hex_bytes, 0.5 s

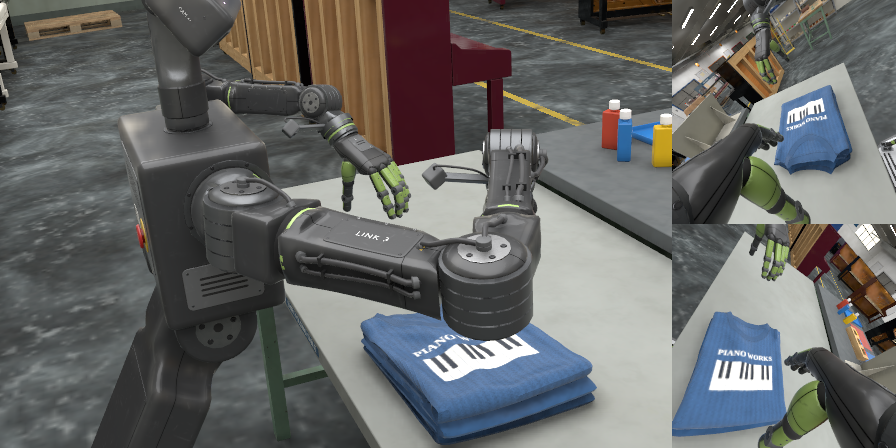R 194 558 1119, 2 100 -9, 11 9 99, 96, tips 15 -12 123, 21 106 124, 4 106 125, -12 107 121, -28 104 102. L 9 573 1431, 5 99 -9, -72 10 69, 96, tips 15 12 123, 21 -105 124, 4 -106 125, -13 -107 122, -28 -104 102. Base. Camera 1611, -4 39 92, 100 9 0

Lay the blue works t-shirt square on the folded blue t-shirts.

75041A82C75983097400080080080080080080080080080080080080080080080072E86577075F7BF67F000800800800800800800800800800800800800800800800800800800
